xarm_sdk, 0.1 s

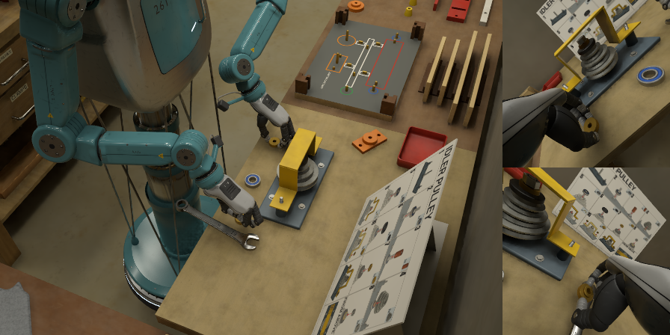R 374 -245 890, 1 3 -100, 98 -21 0, 14, tips 17 26 107, 18 66 108, 7 45 63. L 340 37 875, 0 0 -100, -100 0 0, 21, tips 15 -29 124, 24 -67 125, 6 -65 124. Base. Camera 730 -896 1899, -30 60 -74, 91 40 -4
right.set_servo_cartesian([373.7, -245.2, 890.4, 179.7, -1.7, 77.9])
right.set_gripper_position(125)
right.move_thumb(17.0, 26.0, 107.0)
right.move_index(17.6, 65.6, 107.8)
right.move_middle(6.5, 44.5, 63.0)
left.set_servo_cartesian([339.6, 36.6, 874.9, 179.9, 0.0, -90.1])
left.set_gripper_position(189)
left.move_thumb(15.1, -29.3, 124.4)
left.move_index(23.6, -66.5, 124.9)
left.move_middle(6.3, -64.8, 124.2)
base.move(0.0, 0.0, 0.0)

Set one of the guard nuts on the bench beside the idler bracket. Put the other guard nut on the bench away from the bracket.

right.set_servo_cartesian([371.1, -275.3, 897.4, 179.7, -5.6, 71.4])
right.set_gripper_position(0)
right.move_thumb(17.0, 29.9, 105.2)
right.move_index(18.6, 59.6, 105.5)
right.move_middle(6.6, 44.6, 63.0)
left.set_servo_cartesian([339.6, 36.5, 874.9, 180.0, 0.0, -90.1])
left.set_gripper_position(56)
left.move_thumb(18.2, -48.6, 118.3)
left.move_index(21.5, -52.5, 120.2)
left.move_middle(6.2, -59.2, 122.1)
base.move(-0.1, 0.0, 0.0)
